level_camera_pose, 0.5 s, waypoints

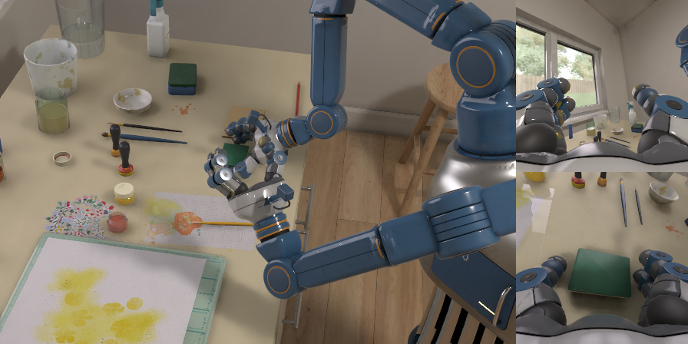R 3 1114 1444, -84 53 15, 7 -16 98, 88, tips 0 -56 116, 15 55 118, -15 54 117. L 15 899 1159, -40 -64 65, 82 6 57, 75, tips 0 50 116, 15 -48 117, -15 -48 117. Camera 1142, 3 63 78, 100 -5 0
R501778611416553515507484598088t500500500i500500500m500500500 L504725540460436565582506557075t500500500i500500500m500500500

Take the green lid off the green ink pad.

R501779611 L504725540460436565582506557076
